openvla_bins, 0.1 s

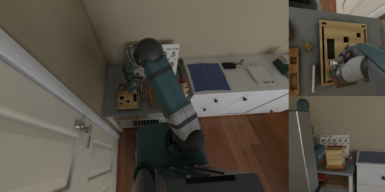R -73 -81 936, 38 -4 93, -53 81 25, 0, tips 20 63 114, 23 73 100, 4 76 105. Base. Head -3 61. Camera 1651, 0 -48 -88

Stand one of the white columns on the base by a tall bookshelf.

128 128 130 128 128 127 0 128 128 128 128 128 128 128 128 128 128 128 128 128 128
